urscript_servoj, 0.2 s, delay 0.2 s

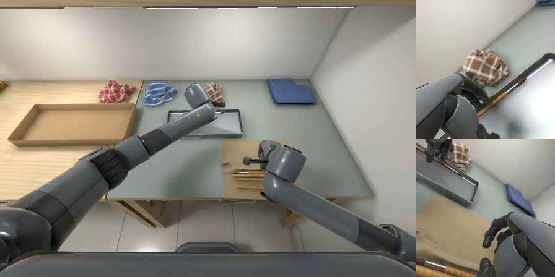R joints -1 54 -44 134 -1 -80 76, 428 -196 59, 0 0 -100, 97 -24 0, 7, tips 17 30 107, 25 63 109, 6 44 75, -13 40 67. L joints 46 17 -53 69 16 -64 59, 685 20 39, 0 0 -100, -100 0 0, 50, tips 16 -14 123, 27 -80 125, 6 -80 124, -13 -40 67. Torso joints 665. Base. Head 0 54. Camera 123 0 629, 58 0 -81, 0 -100 0
servoj([-0.0100, 0.9366, -0.7680, 2.3417, -0.0108, -1.3955, 1.3230]) # right
rq_move(236) # right
set_thumb([0.017, 0.030, 0.107]) # right
set_index([0.025, 0.063, 0.109]) # right
set_middle([0.006, 0.044, 0.075]) # right
set_ring([-0.013, 0.040, 0.067]) # right
servoj([0.8026, 0.2883, -0.9299, 1.2040, 0.2710, -1.1153, 1.0212]) # left
rq_move(123) # left
set_thumb([0.016, -0.014, 0.123]) # left
set_index([0.027, -0.080, 0.125]) # left
set_middle([0.006, -0.080, 0.124]) # left
set_ring([-0.013, -0.040, 0.067]) # left
set_torso([0.665])
set_base([0.000, 0.000, 0.0000])
set_head([0.0000, 0.9494])

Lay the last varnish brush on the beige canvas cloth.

servoj([-0.0093, 0.9362, -0.7681, 2.3406, -0.0102, -1.3952, 1.3227]) # right
set_thumb([0.017, 0.029, 0.107]) # right
set_index([0.026, 0.063, 0.109]) # right
set_middle([0.006, 0.044, 0.074]) # right
set_ring([-0.013, 0.040, 0.066]) # right
servoj([0.8010, 0.2789, -0.9459, 1.1699, 0.2652, -1.0844, 1.0319]) # left
set_ring([-0.013, -0.040, 0.066]) # left
